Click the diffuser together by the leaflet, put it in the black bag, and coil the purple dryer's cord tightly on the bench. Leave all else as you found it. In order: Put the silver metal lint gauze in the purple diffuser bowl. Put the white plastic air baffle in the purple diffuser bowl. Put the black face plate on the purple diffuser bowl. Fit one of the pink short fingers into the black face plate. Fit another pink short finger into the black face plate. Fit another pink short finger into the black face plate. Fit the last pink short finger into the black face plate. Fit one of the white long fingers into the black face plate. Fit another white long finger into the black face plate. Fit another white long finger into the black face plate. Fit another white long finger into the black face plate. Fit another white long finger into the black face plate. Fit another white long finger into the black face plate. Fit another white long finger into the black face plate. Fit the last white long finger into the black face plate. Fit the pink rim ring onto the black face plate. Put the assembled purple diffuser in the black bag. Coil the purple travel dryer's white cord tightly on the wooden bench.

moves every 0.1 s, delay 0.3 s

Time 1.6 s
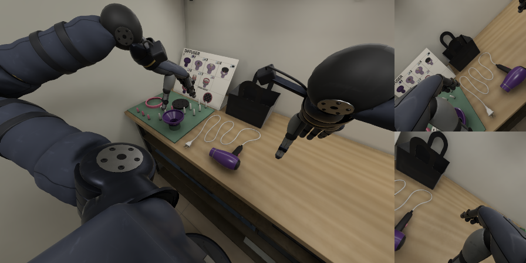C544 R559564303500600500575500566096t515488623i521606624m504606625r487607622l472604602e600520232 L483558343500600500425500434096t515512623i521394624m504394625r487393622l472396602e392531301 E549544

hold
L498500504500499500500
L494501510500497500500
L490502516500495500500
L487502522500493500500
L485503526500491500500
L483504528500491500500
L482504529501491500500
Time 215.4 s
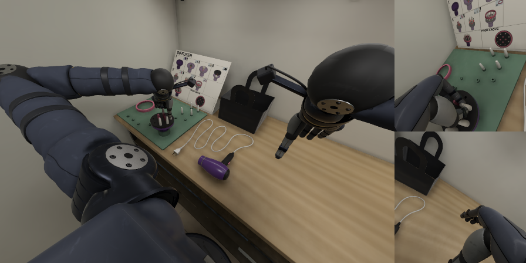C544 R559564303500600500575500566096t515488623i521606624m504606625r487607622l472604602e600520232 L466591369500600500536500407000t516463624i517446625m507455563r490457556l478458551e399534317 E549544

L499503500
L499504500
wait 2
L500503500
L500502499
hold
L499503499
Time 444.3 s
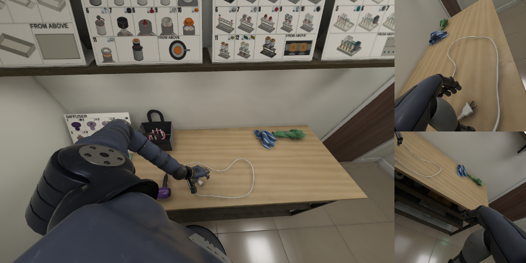C549 R635640207500600500512500599096t515488623i521606624m504606625r487607622l472604602e616517165 L504696320505600494417500444080t515501624i521406625m504405625r487405621l472404607e425593327 E537549

L501501500500480500500e507511494
L500501500500481500500e508511495
L501500500500481500500e507512494
L501500500500480500500e508513492
L501500500500480500500
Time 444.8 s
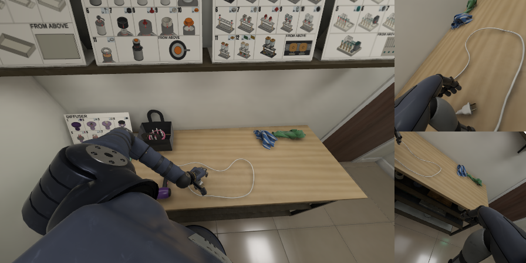C549 R635640207500600500512500599096t515488623i521606624m504606625r487607622l472604602e616518165 L504697320507600496444500417080t515501624i521406625m504405625r487405621l472404607e426600323 E537549

L501500500500481501500
L502500500500481501500
L501500500501481500500
L501500501501481500500
L501500500500480500500e513511494
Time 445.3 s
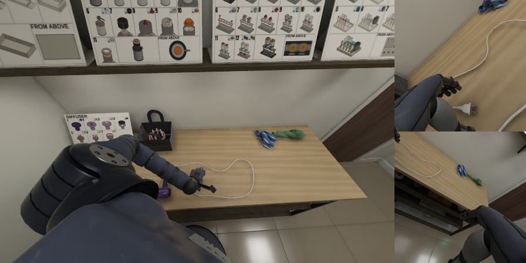C549 R635640207500600500512500599096t515488623i521606624m504606625r487607622l472604602e616518165 L505697321508600498478500403080t515501624i521406625m504405625r487405621l472404607e430606319 E537549

L501500500500480500500
L501503500500481501500
L501505500500481501500
L501506500500480500500
L500506500500480500500
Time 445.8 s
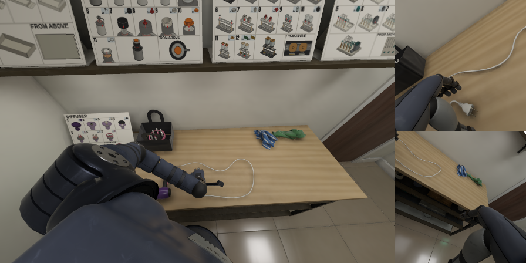C549 R635640207500600500512500599096t515488623i521606624m504606625r487607622l472604602e616518165 L505697321508600501511500401080t515501624i521406625m504405625r487405621l472404607e436613315 E537549

L500506499500481500500
L500505500500481500500e514508492
L500505500500480500500
L500505500500483500500
hold
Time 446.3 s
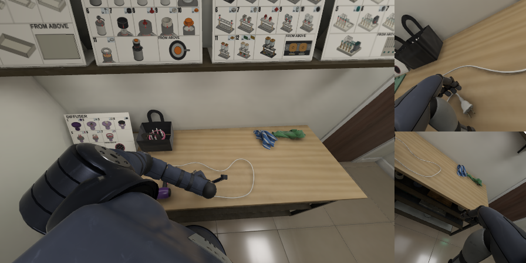C549 R635640207500600500512500599096t515488623i521606624m504606625r487607622l472604602e616518165 L506700321507600504550500413080t515501624i521406625m504405625r487405621l472404607e442620308 E537549

hold
L500499501500500500500
hold
L500501501
L500503501
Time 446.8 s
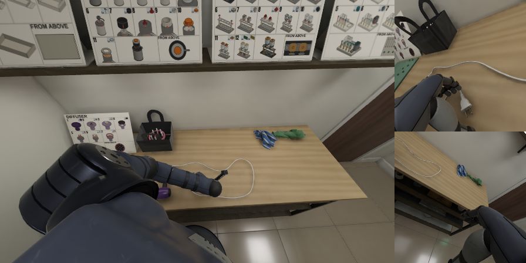C549 R635640207500600500512500599096t515488623i521606624m504606625r487607622l472604602e615518165 L505702321506600505568500427080t515501624i521406625m504405625r487405621l472404607e447622305 E537549

L499504501
L499505501
L499506502
L499505501
L499505500
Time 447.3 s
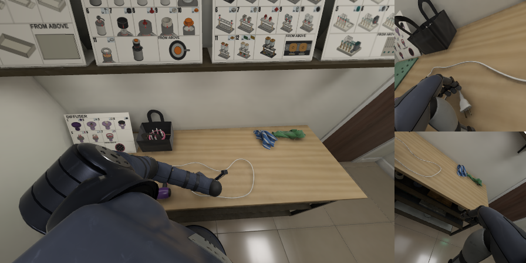C549 R635640207500600500512500599096t515488623i521606624m504606625r487607622l472604602e616518165 L505702321506600505568500427080t515501624i521406625m504405625r487405621l472404607e447622305 E537549

L500504500
L500503500
L500503500
L500503500
L500502500
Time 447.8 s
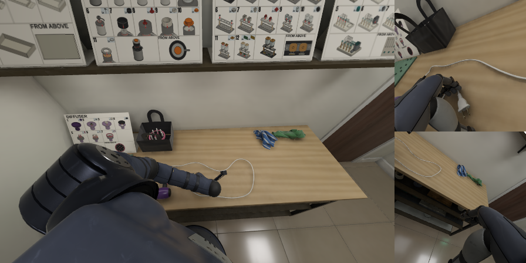C549 R635640207500600500512500599096t515488623i521606624m504606625r487607622l472604602e616518165 L505705322506600505568500427080t515501624i521406625m504405625r487405621l472404607e448623304 E537549

L500502500
L500502500
L500500500
Lm500501500
hold
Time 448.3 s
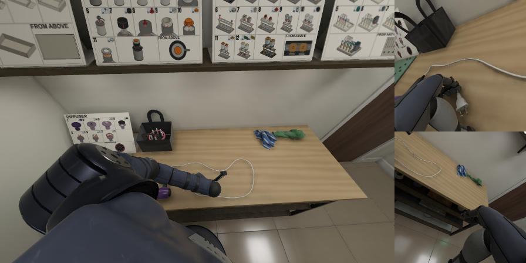C549 R635640207500600500512500599096t515488623i521606624m504606625r487607622l472604602e616518165 L505707322506600505568500427080t515501624i521406625m504405625r487405621l472404607e448623304 E537549

hold
hold
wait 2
L500500500500503500500
L500501500500507500500
L499501500500513500500m501500500
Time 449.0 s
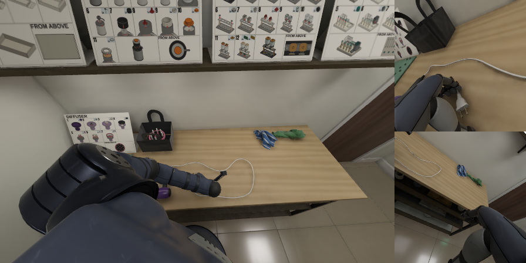C549 R635640207500600500512500599096t515488623i521606624m504606625r487607622l472604602e616518165 L505707322506600505568500427080t515501624i521406625m504406625r487405621l472404607e448623304 E537549

L498501499500517500500
L499501500500519500500
L499501500500520500500
L499501500500520499500m500500501
L499501500500519499500
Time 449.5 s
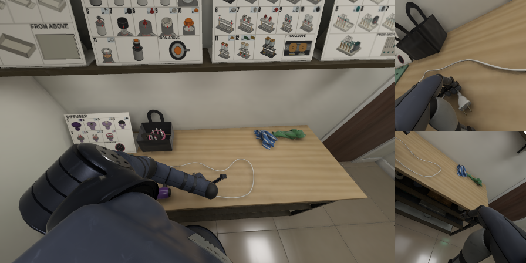C549 R635640207500600500512500599096t515488623i521606624m504606625r487607622l472604602e616518165 L505707322506600505554501416080t515501624i521406625m504406625r487405621l472404607e445622306 E537549

L499502500499519500500
L499502500499520500500
L499501500499520499500
L499501500499520499500m501498500
L499501500499519499500
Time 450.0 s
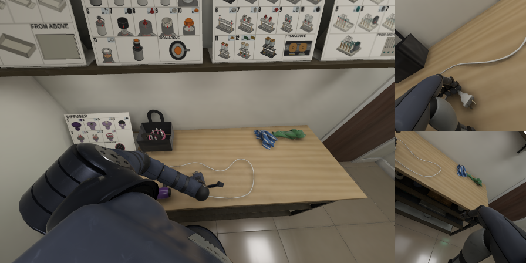C549 R635640207500600500512500599096t515488623i521606624m504606625r487607622l472604602e616518165 L504707321507600503521501402079t515501624i521406625m503407625r487405621l472404607e439618310 E537549

L499501500499519499500m502498500
L499501499499520500500
L499501499500520500500
L499501500500519500500m501499501
L499501500499519500500
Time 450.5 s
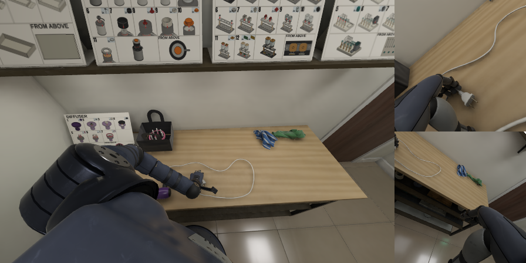C549 R635640207500600500512500599096t515488623i521606624m504606625r487607622l472604602e616518165 L504707321508600499484501401080t515501624i521405625m504406625r487405621l472404607e432612314 E537549

L500501500499520499500
L499502499499520499500i499501500
L499502499499519500500
L499501499499519500500m500499500
L500501499499520500500
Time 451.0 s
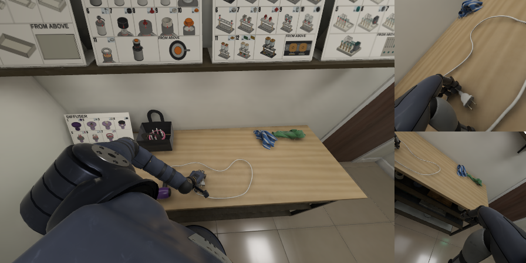C549 R635640207500600500512500599096t515488623i521606624m504606625r487607622l472604602e616518165 L503707321507600497453501412080t515501624i521405625m504406625r487405621l472404607e428607318 E537549

L499501500499520500500
L499501500499519500500
L499501500499519500500i500502501
L499501499499519501500
L500502499499520501500
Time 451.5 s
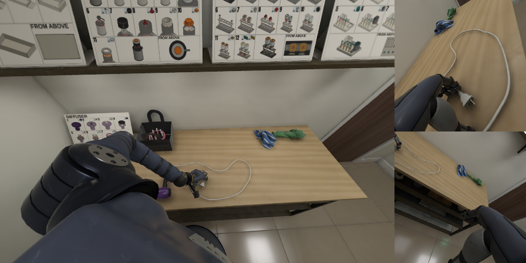C549 R635640207500600500512500599096t515488623i521606624m504606625r487607622l472604602e616518165 L503707320506600495421501438080t515500624i521405625m504406625r487405621l472404607e426602322 E537549

L500502499500520500500
L499501499499519500500m501498501
L499501499499519501500i500501500m502498501
L499501499500520501500
L499502499499520500500
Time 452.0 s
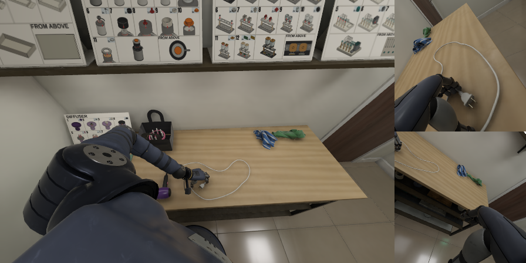C549 R635640207500600500512500599096t515488623i521606624m504606625r487607622l472604602e616518165 L502707320503600493404501470079t515500624i521406626m504406625r487405621l472404607e427598325 E537549

L499502499499519500500m501498500
L499501498500519501500
L500501498500520501500
L500501500499520501500i500501499
L500502500499519501500m500498500
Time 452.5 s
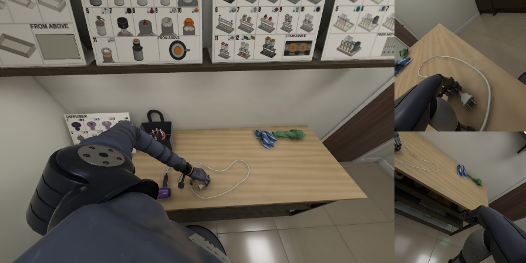C549 R635640207500600500512500599096t515488623i521606624m504606625r487607622l472604602e616518165 L501707320501600493400501506080t515500624i521406626m504406626r487405621l472404607e431595329 E537549

L499502499500519501500
L499501498500520501500
L499501498500520501500i500502501
L499501499500519500500
L499502499500519500500
